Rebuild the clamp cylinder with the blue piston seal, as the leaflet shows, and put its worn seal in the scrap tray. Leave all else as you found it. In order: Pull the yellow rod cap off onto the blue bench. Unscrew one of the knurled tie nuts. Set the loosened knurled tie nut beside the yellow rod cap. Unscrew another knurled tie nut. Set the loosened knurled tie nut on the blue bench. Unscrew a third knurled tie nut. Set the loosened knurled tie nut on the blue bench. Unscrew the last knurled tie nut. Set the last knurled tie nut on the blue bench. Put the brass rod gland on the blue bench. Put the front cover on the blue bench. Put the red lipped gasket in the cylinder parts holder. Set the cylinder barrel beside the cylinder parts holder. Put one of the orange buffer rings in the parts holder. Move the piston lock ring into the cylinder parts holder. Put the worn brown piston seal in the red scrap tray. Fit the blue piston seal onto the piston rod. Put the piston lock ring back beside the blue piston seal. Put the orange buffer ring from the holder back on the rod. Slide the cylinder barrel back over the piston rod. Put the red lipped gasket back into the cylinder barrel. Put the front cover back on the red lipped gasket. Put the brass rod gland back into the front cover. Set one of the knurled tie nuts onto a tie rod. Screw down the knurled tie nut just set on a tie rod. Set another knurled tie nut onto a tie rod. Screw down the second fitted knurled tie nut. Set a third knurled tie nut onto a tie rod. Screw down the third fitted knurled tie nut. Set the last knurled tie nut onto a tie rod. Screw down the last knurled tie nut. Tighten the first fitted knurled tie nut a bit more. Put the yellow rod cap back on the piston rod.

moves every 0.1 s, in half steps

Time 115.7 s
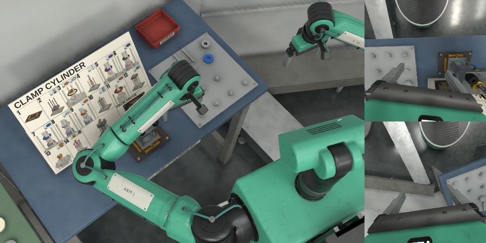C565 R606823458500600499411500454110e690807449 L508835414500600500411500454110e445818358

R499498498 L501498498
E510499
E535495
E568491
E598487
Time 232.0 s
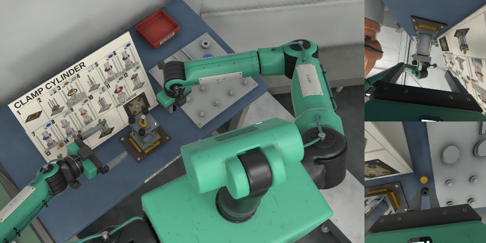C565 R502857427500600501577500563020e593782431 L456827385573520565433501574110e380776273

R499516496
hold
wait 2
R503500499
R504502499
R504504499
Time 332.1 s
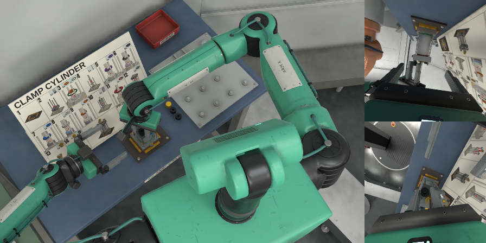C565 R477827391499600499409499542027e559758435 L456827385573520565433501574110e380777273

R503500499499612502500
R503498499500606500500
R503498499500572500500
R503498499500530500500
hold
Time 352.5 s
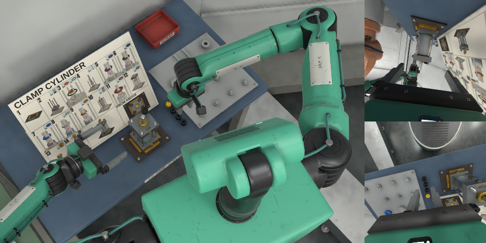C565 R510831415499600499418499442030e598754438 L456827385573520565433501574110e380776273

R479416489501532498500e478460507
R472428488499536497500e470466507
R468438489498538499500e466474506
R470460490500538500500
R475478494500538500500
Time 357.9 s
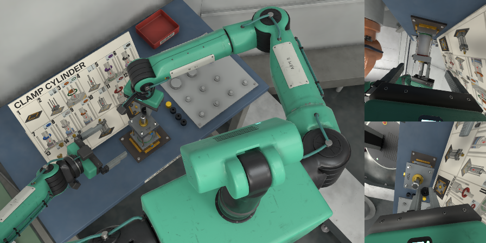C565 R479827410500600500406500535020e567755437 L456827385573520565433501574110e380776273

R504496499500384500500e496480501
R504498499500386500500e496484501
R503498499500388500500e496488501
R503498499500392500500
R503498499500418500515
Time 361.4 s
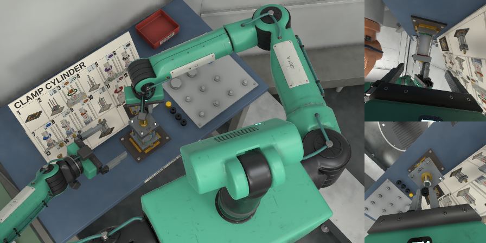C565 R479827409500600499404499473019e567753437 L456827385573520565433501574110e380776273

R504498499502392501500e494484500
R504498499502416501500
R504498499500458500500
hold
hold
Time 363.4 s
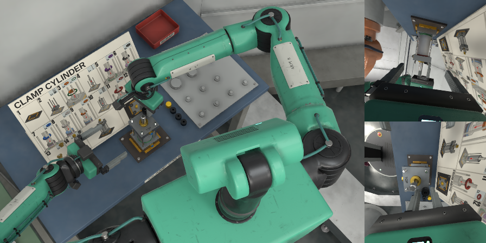C565 R479827410500600500429500570027e567756437 L456827385573520565433501574110e380777273

R503498499499562502500
R503500499499524502500
R503498499500504500500
R503498499500500500486
hold
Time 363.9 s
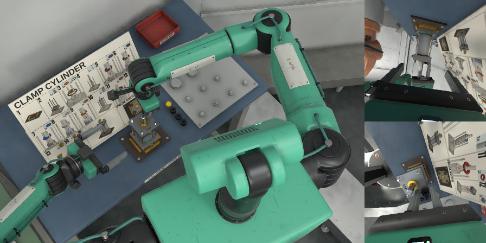C565 R479827410499600500451500587024e568757437 L456827385573520565433501574110e380776273

hold
hold
R503500499500494500500
R503500499500468500492
R503500499500438500500
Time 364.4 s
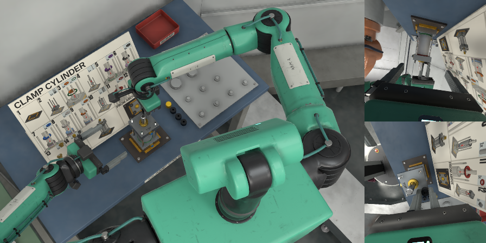C565 R479827410499600500439500579020e567757437 L456827385573520565433501574110e380777273

R503500499500412500500
R503500499500394500500
R503500499500386500500
R503500499500384500500
R503500499500386500500e494482500
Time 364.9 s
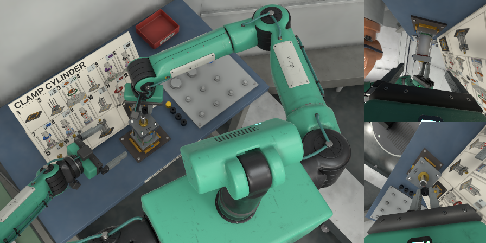C565 R479827409500600499400500493020e567754437 L456827385573520565433501574110e380777273

R503500499500386500500
R503500499500390500500
R503500499500400500514
R503500499500438500508
R503500499502476501500
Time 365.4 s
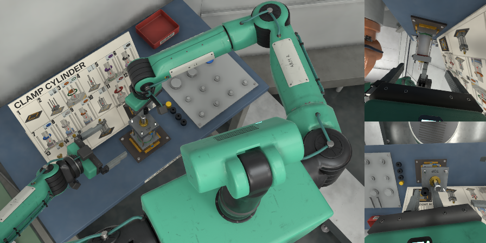C565 R479827409500600499434500424027e566750437 L456827385573520565433501574110e380776273

hold
R504498499500506500500
R504498499500532500500
R504498501500562500500
R502498501500590500500
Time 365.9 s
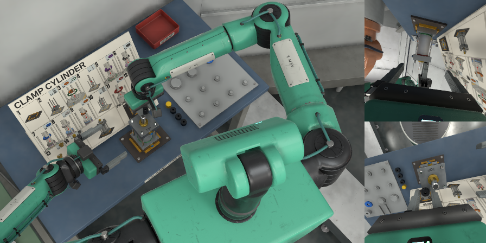C565 R479827410500600499415500447027e566751437 L456827385573520565433501574110e380776273

R502498501499606502500
R503498499499612502500
R503500497500614500500e500510500
R503500497500616500500
R501498498500614500500
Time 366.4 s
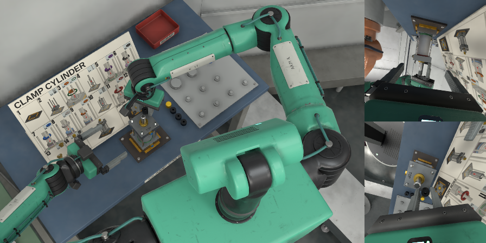C565 R479827410499600500411500546027e567754437 L456827385573520565433501574110e380777273

R503496499500610500500
R504500499500600500500
R504500499500562500500
R503498499500524500500
hold
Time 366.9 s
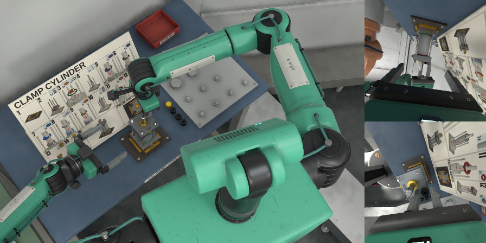C565 R479827410500600500452500587027e567757437 L456827385573520565433501574110e380776273

R503498499502500501486
hold
hold
hold
R503498499499494502500
R503498499500468500492
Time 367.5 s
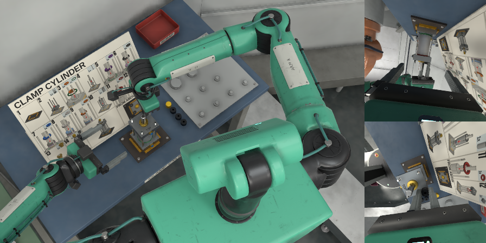C565 R479827410499600500450499587019e567757437 L456827385573520565433501574110e380777273

R503498499500438500500
R503498499500412500500
R503498499500394500500
R504498499500386500500
R504498499500386500500
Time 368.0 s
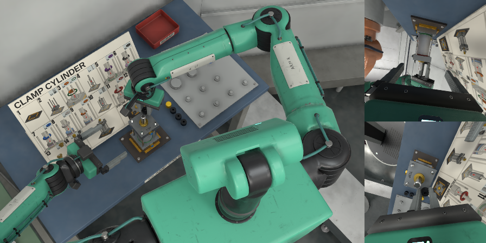C565 R479827410499600500403499524019e567754437 L456827385573520565433501574110e380777273

R504498499500386500500e494482500
R503498499500386500500
R503498497500390500500
R503498497500400500500
R503498497500436500500
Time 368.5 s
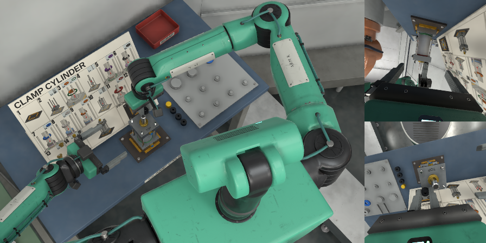C565 R479827409500600499427499432019e566750437 L456827385573520565433501574110e380776273

hold
R505498497500496500500
hold
hold
R505498497500502500514
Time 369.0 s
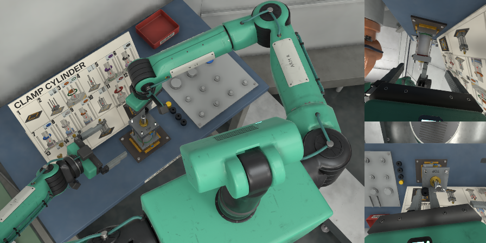C565 R479827409500600499435499424019e566750437 L456827385573520565433501574110e380776273

R505498497500502500508
hold
hold
R502500501500506500500
R502500501500530500500
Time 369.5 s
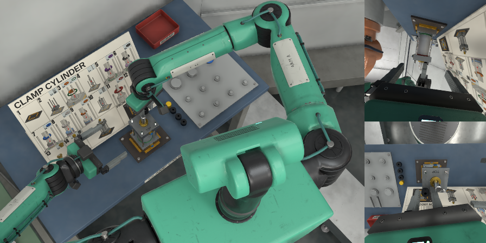C565 R480827409500600499434500425027e566750437 L456827385573520565433501574110e380776273

R503498499500562500500
R503498499500590500500
R503498499500606500500
R503498499500612500500
R503498499500614500500e501512498
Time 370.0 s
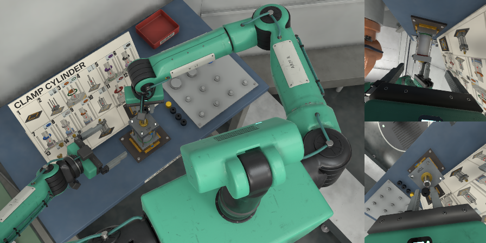C565 R479827409500600499400500495027e567753437 L456827385573520565433501574110e380776273

R503500499500614500500e503512499
R502500501499614502500e503512499
R502500501502610501500
R503496499502600501500
R503498499500562500500
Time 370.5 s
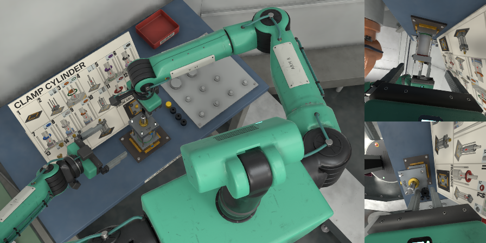C565 R479827410499600500442499582027e567756437 L456827385573520565433501574110e380776273

R503498499499524502500
hold
R503498499500500500486
hold
hold
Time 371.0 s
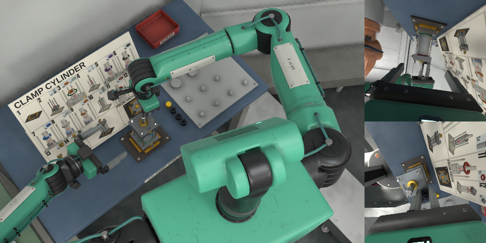C565 R479827410499600500451500587019e567757437 L456827385573520565433501574110e380776273

hold
R503498499500494500492
R503498499500468500500
R503500499500438500500
R501500498500412500500
R503500499500396500500
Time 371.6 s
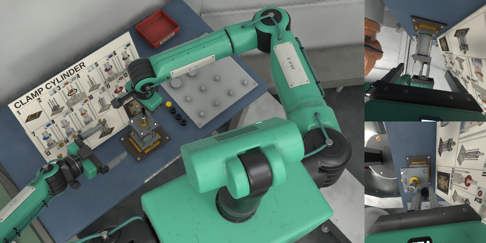C565 R479827410499600500421500562019e567755437 L456827385573520565433501574110e380776273

R503500499500386500500
R503498499500384500500
R503498499500384500500
R503498499500386500500
R503498499500390500500
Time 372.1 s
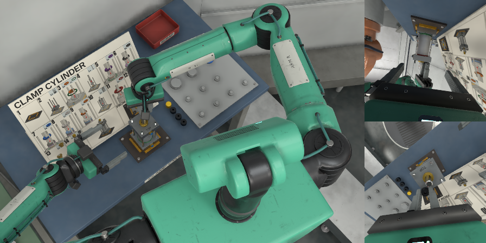C565 R479827409500600499407500463019e566752437 L456827385573520565433501574110e380776273

R503500499500400500515
R503500499500438500508
R503498499500476500500
hold
R504498499500506500500
